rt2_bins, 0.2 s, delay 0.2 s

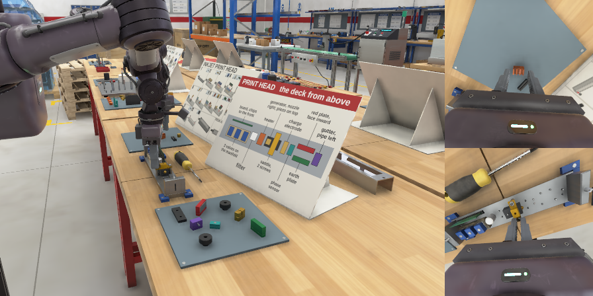R 398 -62 950, 0 0 -100, -27 -96 0, 7. L 493 282 945, 0 0 -100, 85 53 0, 38. Base. Camera 230 -995 1329, 35 87 -34, 93 -37 0

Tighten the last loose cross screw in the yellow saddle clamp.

0 128 128 128 128 128 128 203 128 128 128 128 128 128 167 128 128 128
